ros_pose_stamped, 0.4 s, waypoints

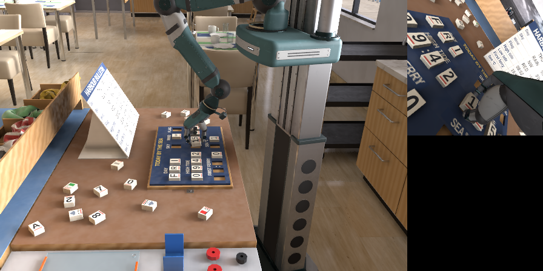R 280 -93 847, -14 -15 -98, 98 -15 -12, 21, tips 15 22 125, 15 71 126, 7 44 67. Base. Camera 635 1239 1540, -25 -86 -44, -96 27 2
pose: {position: {x: 0.2802, y: -0.0931, z: 0.8470}, orientation: {x: 0.753, y: 0.650, z: -0.102, w: 0.010}}
gripper: {position: 0.0205}
thumb: {thumb_x: 0.0152, thumb_y: 0.0218, thumb_z: 0.1246}
index: {index_x: 0.0152, index_y: 0.0707, index_z: 0.1259}
middle: {middle_x: 0.0068, middle_y: 0.0441, middle_z: 0.0671}
base: {forward: 0.0000, left: 0.0000, turn_left: 0.000}

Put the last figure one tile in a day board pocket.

pose: {position: {x: 0.2795, y: -0.0970, z: 0.8402}, orientation: {x: 0.759, y: 0.644, z: -0.099, w: 0.012}}
gripper: {position: 0.0058}
thumb: {thumb_x: 0.0158, thumb_y: 0.0282, thumb_z: 0.1238}
index: {index_x: 0.0158, index_y: 0.0641, index_z: 0.1249}
middle: {middle_x: 0.0068, middle_y: 0.0441, middle_z: 0.0665}
base: {forward: -0.0001, left: 0.0000, turn_left: 0.000}
